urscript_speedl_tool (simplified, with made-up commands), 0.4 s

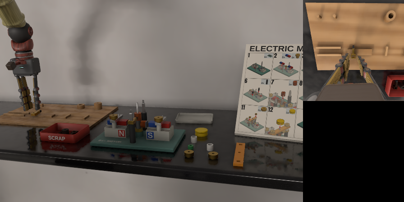R -478 316 1227, 1 100 0, 97 -1 -25, 29. Camera 376, -1 26 97, 100 5 0

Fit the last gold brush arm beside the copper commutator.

speedl(in_tool([0.001, 0.005, 0.000, 0.00, 0.00, 0.00]), a=5)
rq_move(200)
